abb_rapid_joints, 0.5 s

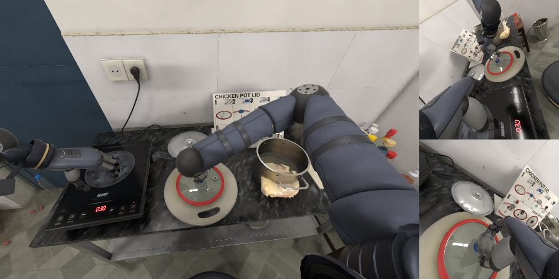R joints 95 26 -112 120 54 -94 128, 471 -98 83, 0 -1 -100, 87 -50 0, 50, tips 15 15 124, 24 80 126, 6 80 125, -10 42 56, -22 41 51. L joints 60 60 -52 111 99 -74 -30, 471 200 174, 0 0 -100, -26 96 -1, 60, tips 15 -10 125, 21 -84 125, 4 -84 125, -12 -85 122, -27 -87 109. Torso joints 613. Base. Head -18 43. Camera 129 -25 579, 69 -23 -68, -31 -95 0
T_ROB_R: MoveAbsJ [94.8,25.6,-111.6,119.7,54.2,-93.7,128.3], vmax, fine, tool0;
T_ROB_R: g_MoveTo 50.5;
T_ROB_R: Set_thumb [15.1,14.7,124.2];
T_ROB_R: Set_index [23.6,80.0,125.6];
T_ROB_R: Set_middle [6.1,80.4,125.3];
T_ROB_R: Set_ring [-10.0,42.3,56.0];
T_ROB_R: Set_little [-21.7,41.4,51.1];
T_ROB_L: MoveAbsJ [60.2,59.8,-51.5,111.2,98.6,-73.5,-29.7], vmax, fine, tool0;
T_ROB_L: g_MoveTo 59.6;
T_ROB_L: Set_thumb [14.6,-9.6,124.6];
T_ROB_L: Set_index [21.0,-84.1,125.1];
T_ROB_L: Set_middle [4.1,-84.4,125.4];
T_ROB_L: Set_ring [-12.5,-84.9,121.6];
T_ROB_L: Set_little [-27.4,-86.9,109.0];
Set_torso [612.6];
Set_base [0.0,0.0,0.0];
Set_head [-18.0,43.0];

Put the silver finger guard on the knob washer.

T_ROB_R: MoveAbsJ [93.5,25.1,-112.3,119.1,52.6,-93.1,128.9], vmax, fine, tool0;
T_ROB_R: g_MoveTo 35.4;
T_ROB_R: Set_thumb [15.9,29.8,122.2];
T_ROB_R: Set_index [23.5,73.1,124.5];
T_ROB_R: Set_middle [6.0,72.2,123.2];
T_ROB_R: Set_ring [-10.5,41.9,56.4];
T_ROB_R: Set_little [-21.3,41.4,51.1];
T_ROB_L: MoveAbsJ [60.1,59.9,-51.6,111.2,98.5,-73.4,-29.8], vmax, fine, tool0;
T_ROB_L: Set_thumb [14.7,-9.3,124.6];
T_ROB_L: Set_middle [4.0,-84.2,125.4];
T_ROB_L: Set_ring [-12.5,-84.8,121.6];
T_ROB_L: Set_little [-27.2,-87.3,108.8];
Set_base [0.2,0.0,0.0];
